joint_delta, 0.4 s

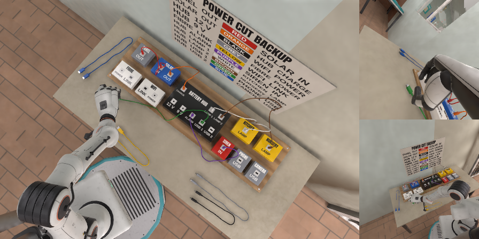R joints -48 21 134 -17 -40 7, 390 472 56, 30 26 -92, 17 93 32, 12, tips 24 43 155, 25 91 157, 9 62 105, -14 57 94, -30 55 84. Torso joints 487. Base. Camera 529 49 1277, 7 13 -99, 86 -51 0

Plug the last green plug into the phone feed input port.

R510488498463542666499t500500500i500499500m500500500r500500500l500500499
